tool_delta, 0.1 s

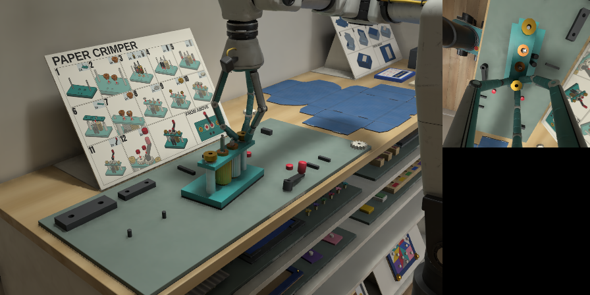R 41 378 926, 1 100 2, -61 0 79, 19, tips 0 -14 199, 14 5 198, -14 11 199. Base. Camera 485, 0 40 92, 100 1 0

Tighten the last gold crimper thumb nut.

R500500500500500501490t500499500i501500500m500501500 B500500500
